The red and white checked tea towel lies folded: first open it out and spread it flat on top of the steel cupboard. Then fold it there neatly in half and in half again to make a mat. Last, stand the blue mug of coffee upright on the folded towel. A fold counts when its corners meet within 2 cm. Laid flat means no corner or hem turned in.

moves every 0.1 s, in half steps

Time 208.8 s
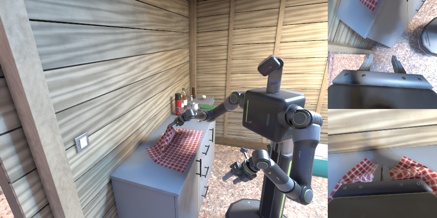C519 R504661601424556532539500592003e595655630 L573667440452581534587547512055e652674424

R582518466503502506500
R581530467503500506500
R577540468503500506500
R571548471503500506500
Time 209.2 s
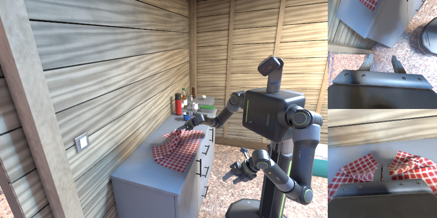C519 R521668594421552533539500592003e611669622 L573667440452581534587547512055e651674424

R567556472503500506500
R562560476503500506500
R555562477503500506500
R548562481
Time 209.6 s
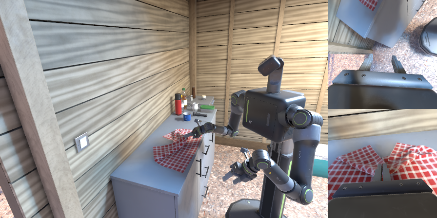C519 R534682589419548534539500592003e635681605 L573667440452581534587547512055e651674424

R539552486501500501500
R530542489500500503500
R517524492500500503500
hold
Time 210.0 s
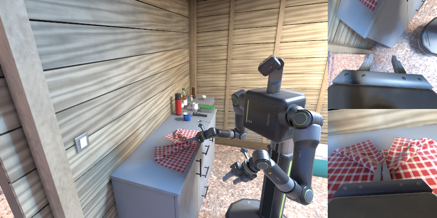C519 R539690586419547535539500592003e649683595 L573667440452581534587547512055e651674424

R501500501
hold
hold
hold
R501500501
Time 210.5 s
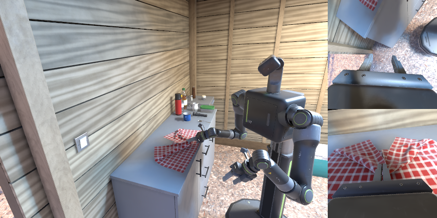C519 R539690587419547535539500592003e649683596 L573667440452581534587547512055e651674424

R500500503
hold
hold
hold
R517516495501500501500
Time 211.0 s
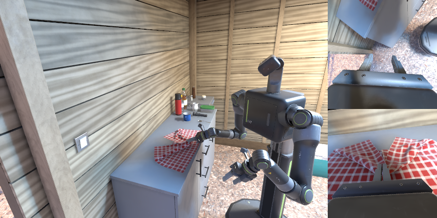C519 R539690587419547535539500592003e648682596 L573667440452581534587547512055e651674424

R532534490503500506500
R536540489504500507500
R535538488504500507500
R529532487
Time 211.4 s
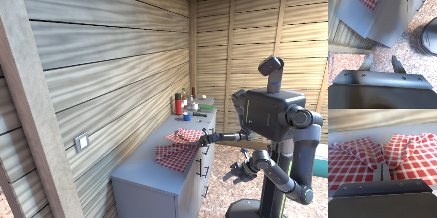C519 R545698584417542536540500592003e661681586 L573667440452581534587547512055e651674424

R522524491500500503500
R513514496500500503500
hold
hold
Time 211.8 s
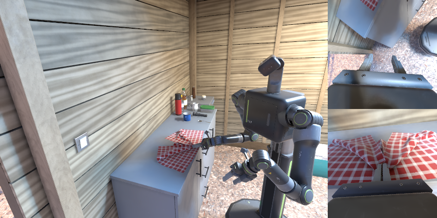C519 R548701583416540536540500592003e665680582 L573667440452581534587547512055e651674425

hold
hold
R501500501500500500537
hold
hold
R501502501499500499500
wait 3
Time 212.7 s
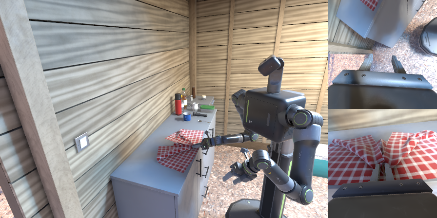C519 R548702583416541536540500592021e665680583 L573667440452581534587547512055e651674425

hold
hold
hold
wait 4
R508484500
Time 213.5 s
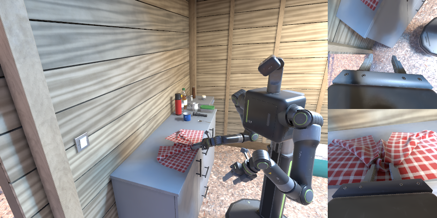C519 R548702583416541536539500592040e665680583 L573667440452581534587547512055e651674424

R522454494
R504436496495502494500
R463432507487506482500
R423444513480508472500
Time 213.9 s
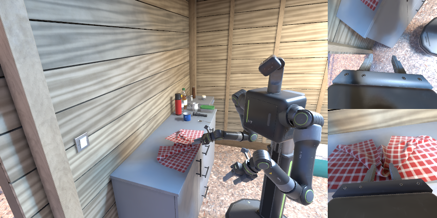C519 R547689583420547536541502591040e658682585 L574667439451581534587548512055e651674424

R399466516475510466500
R387478518473514465500
R387482518473518467500
R390490518473520467500
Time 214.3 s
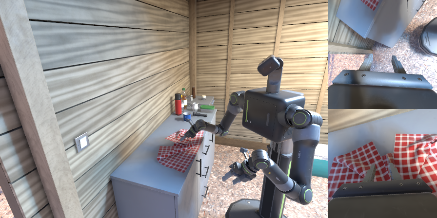C519 R523684586438572531552508585040e610677608 L572667440452581534587547512055e651674425

R393498516475522466500
R393508513478522466500
R395518509479520468500
R405524505482516471500
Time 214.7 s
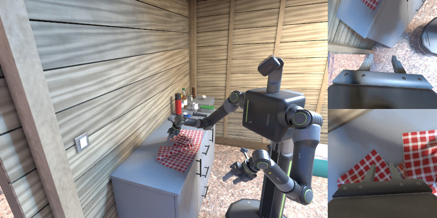C519 R501686589461588526566507575040e580661606 L573667440452581534587547512055e652674424

R420526504486512475500
R438524502490508480500
R452520500494504487500
R469514498497500494500
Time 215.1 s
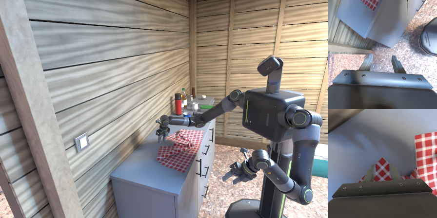C519 R482692591482597519574501568040e564650596 L573667440452581534587547512055e652674424

R489506497
R500502497
R503500497501500501500
hold
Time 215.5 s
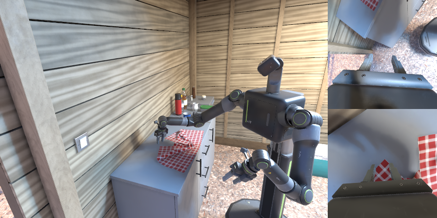C519 R481693591483597519574500568040e562648594 L573667440452581534587547512055e652674424

hold
hold
hold
R504498499
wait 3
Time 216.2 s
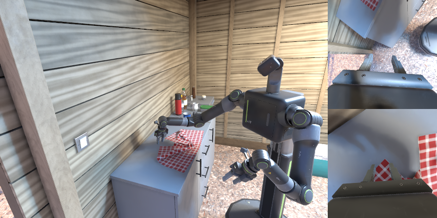C519 R481693590483597519574500568040e562649594 L573667440452581534587547512055e652674424

R510518502500504500500
R517536504500510500500
R515538505500510500500
R510532505501506501500
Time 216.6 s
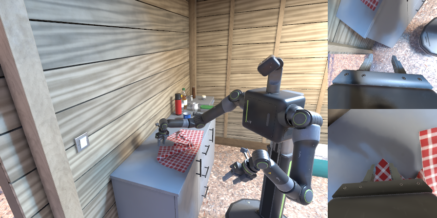C519 R483699591484597520577500564040e564651594 L573667440452581534587547512055e652674424

R507526502
R504520499
R504510499
R503502500
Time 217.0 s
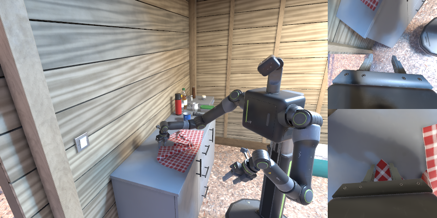C519 R483704591484596521578500563040e565653593 L573667440452581534587547512055e652674424

hold
hold
R503502500499502499490
R503502500499502499490
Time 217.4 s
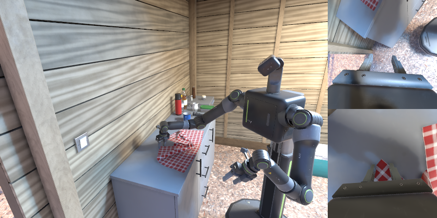C519 R483704591484597520578500562040e564652593 L573667440452581534587547512055e652674424

R503502500500500500490
hold
R503502500500500500490
R504502502500500500490
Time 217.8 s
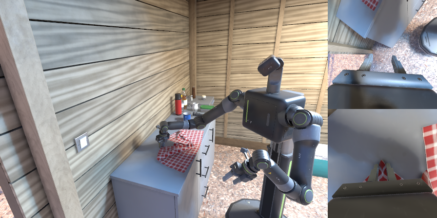C519 R483704591484597520578500563020e564652593 L573667440452581534587547512055e652674424

R504502502500500500490
R503502500500500500490
R503502500500500500494
R503502500500500500495
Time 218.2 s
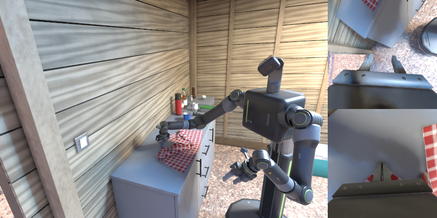C519 R483704591484597520578500563003e565652593 L573667440452581534587547512055e652674424

hold
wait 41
R506478495503500503500
R509452486507502505500
R514432474517504509500
